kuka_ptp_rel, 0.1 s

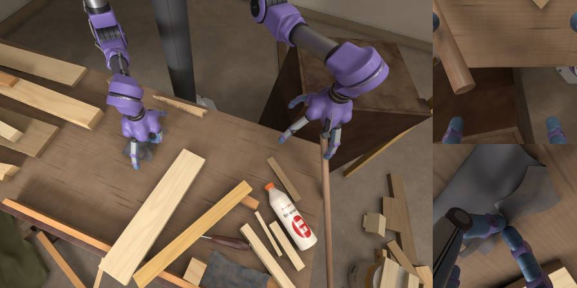R joints 6 2 102 55 -138 5, 498 -272 774, 0 0 -100, 66 75 0, 0, tips 0 -12 176, 129 0 171, 0 7 173, -118 0 176. L joints 49 0 55 47 -131 137, 736 258 892, 0 0 -100, 0 -100 0, 195, tips 0 110 179, 110 0 179, 0 -110 179, -110 0 179. Camera 922 -193 1500, -38 19 -90, 40 92 3

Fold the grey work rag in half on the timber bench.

R: GRIP(19.7)
R: SET_thumb({thumb_x 0.0, thumb_y -9.1, thumb_z 4.0})
R: SET_index({index_x 7.8, index_y 0.0, index_z -6.5})
R: SET_middle({middle_x 0.0, middle_y 11.1, middle_z 5.1})
R: SET_ring({ring_x -7.8, ring_y 0.0, ring_z -5.3})
